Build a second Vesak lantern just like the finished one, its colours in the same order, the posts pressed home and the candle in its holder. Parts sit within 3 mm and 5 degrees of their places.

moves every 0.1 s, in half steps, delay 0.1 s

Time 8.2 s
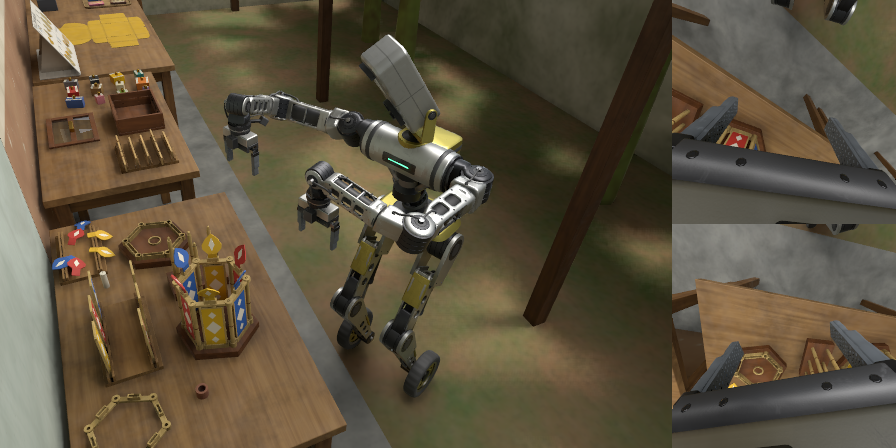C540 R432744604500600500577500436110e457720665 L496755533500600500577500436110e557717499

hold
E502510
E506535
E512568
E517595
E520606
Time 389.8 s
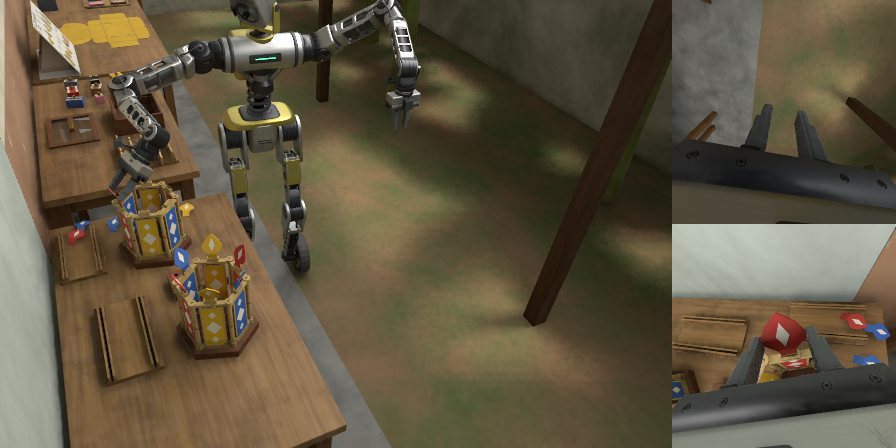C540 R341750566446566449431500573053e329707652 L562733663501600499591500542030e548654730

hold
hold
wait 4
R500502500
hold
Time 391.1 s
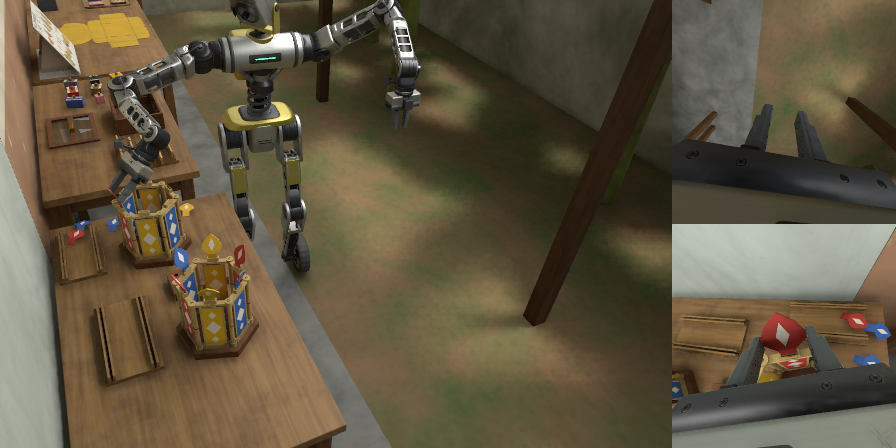C540 R341751566446566449431500572053e329707652 L562733663501600499591500542030e548654730

hold
hold
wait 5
R498502501
hold
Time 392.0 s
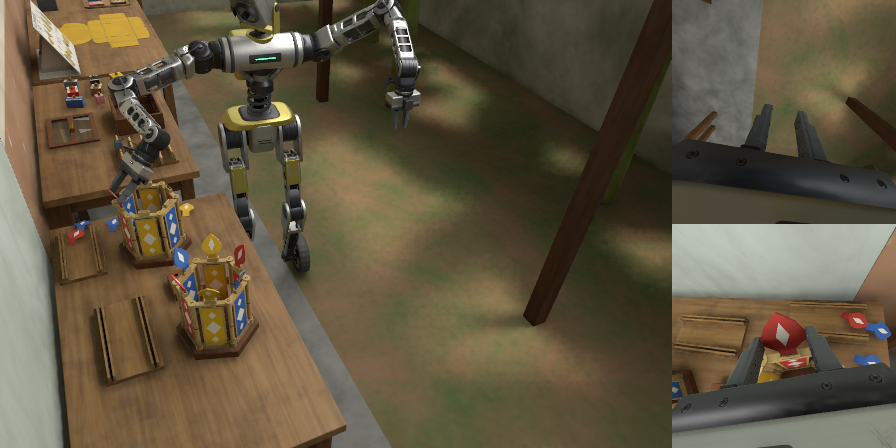C540 R341751566446566449431500572053e329707652 L562733663501600499591500542030e548654730

R500504500
R499506498
R499508498
R500508500
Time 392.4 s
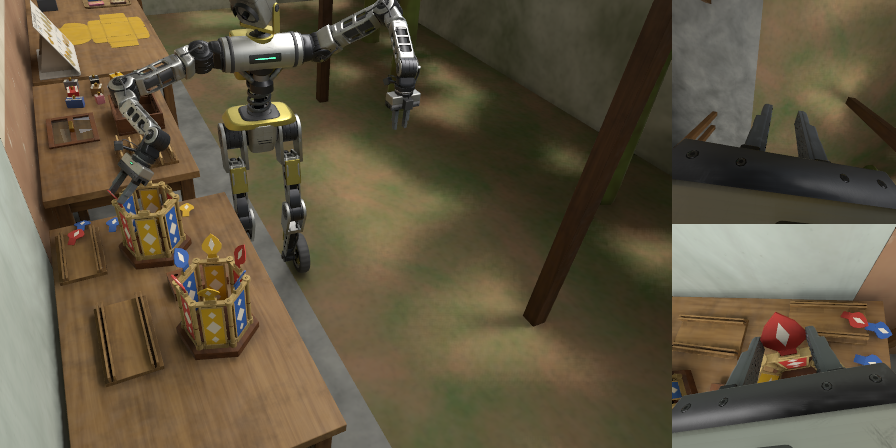C540 R341752566446566449431500573053e329707652 L562733663501600499591500542030e548654730

R502506499
R502506499
R500504500
hold
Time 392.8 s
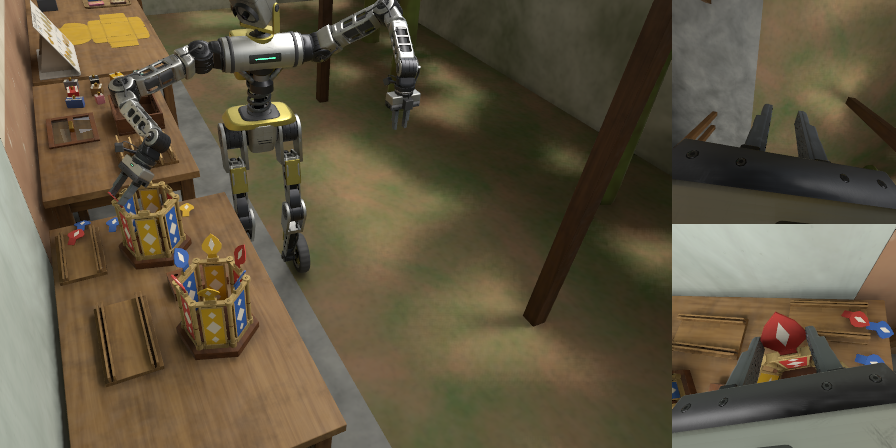C540 R341754566446566449431500572053e329708652 L562733663501600499591500542030e548654730

R499502503
hold
R500502500
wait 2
R500502500500500500514
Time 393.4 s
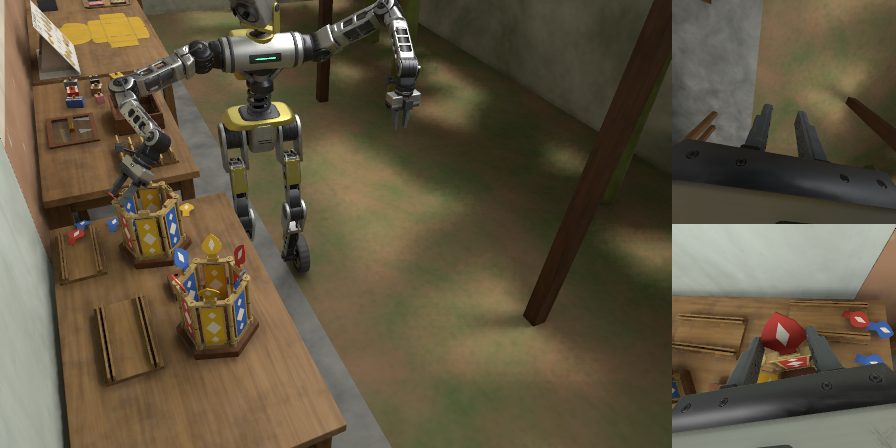C540 R341754566446566449431500572053e329708652 L562733663501600499591500542030e548654730

R500502500500500500511
R500500500
hold
hold
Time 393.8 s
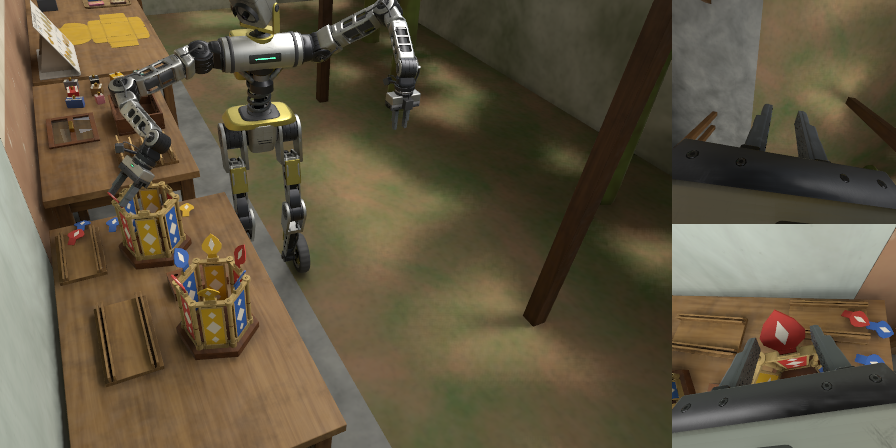C540 R341754566446566449431500572064e329708652 L562733663501600499591500542030e548654730

hold
R501496502
R504492503
R508484507
R512476510
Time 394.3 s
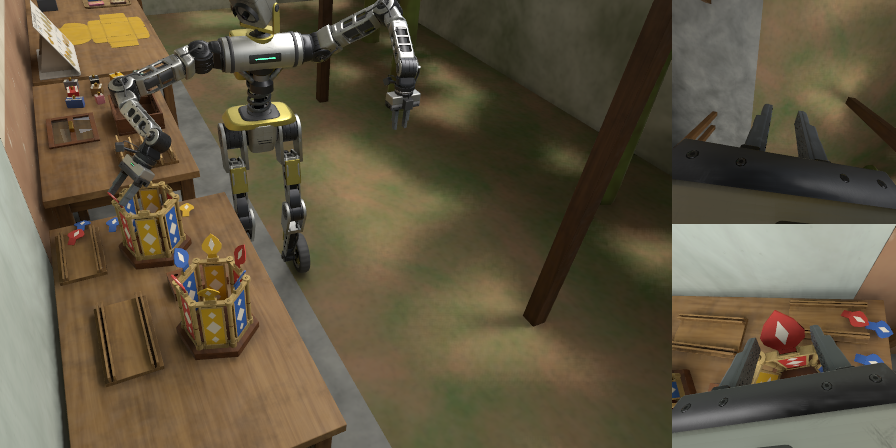C540 R342753566446566449431500573064e329708652 L562733663501600499591500542030e548654730

R513470511499498498500
R514470513497500495500
R514476518496502488500
R511484521495506482500
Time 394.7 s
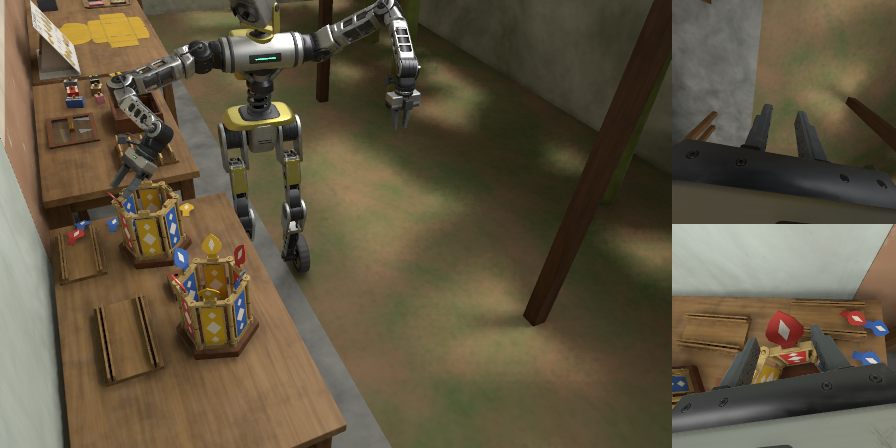C540 R344748569447567448431502572064e328706653 L562733663501600499591500542030e548654730

R508490528494512476500
R507494535493518474500
R508498541495522473500
R507500544495524473500
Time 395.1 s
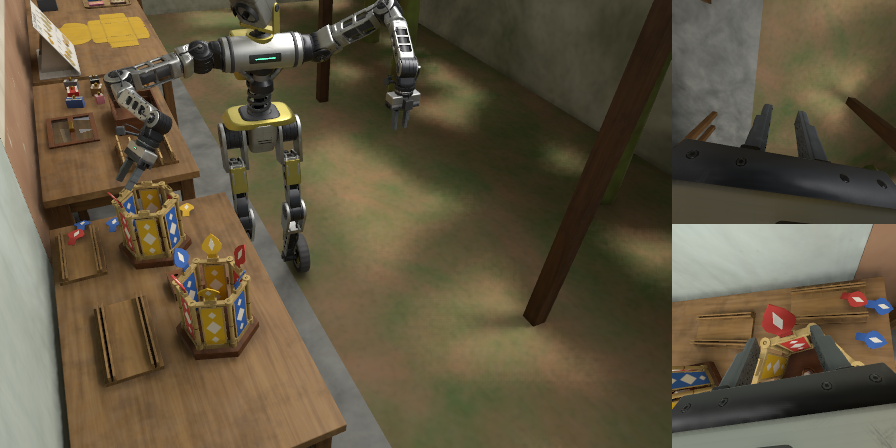C540 R346745574454572449438515577064e324704657 L562733663501600499591500542030e548654730

R505500545496524475500
R507502544496526475500
R506504542494528476500
R506504542495528478500
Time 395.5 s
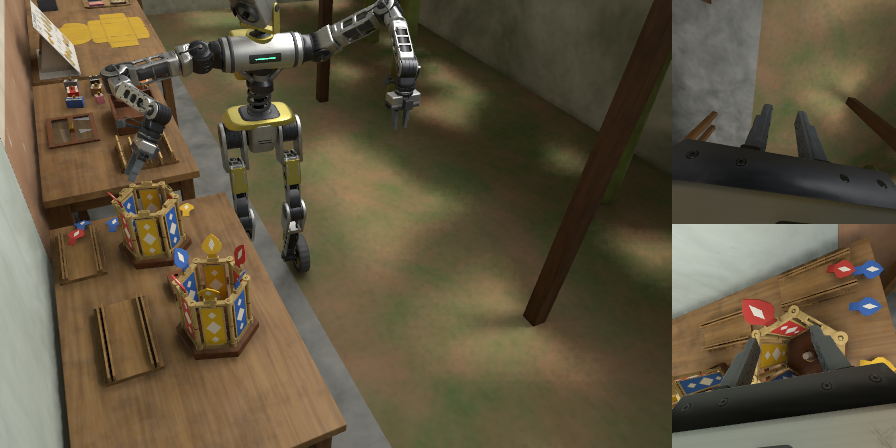C540 R348745584459579454457529586064e321701662 L562733663501600499591500542030e548654730

R508506541496528480500
R508510541494528480500
R505514540494530480500
R507516539494530480500
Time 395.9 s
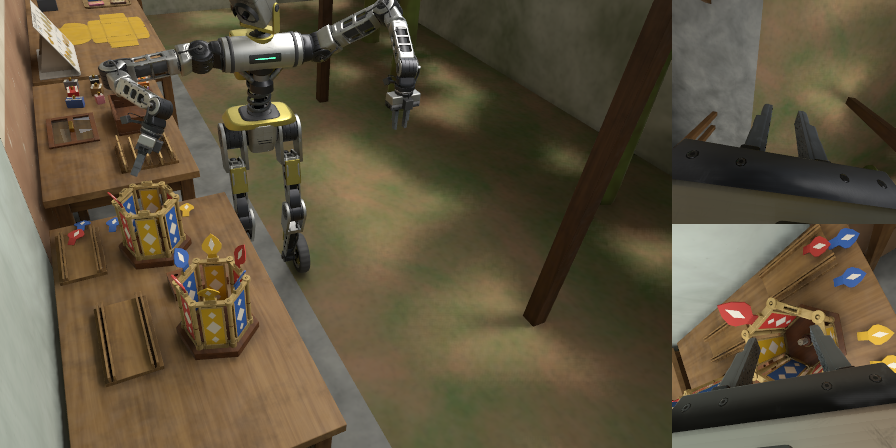C540 R349746593463583458481538591064e318699666 L562733663501600499591500542030e548654730

R509520538496530480500
R509522538496530480500
R508522536494530480500
R511524537494530480500
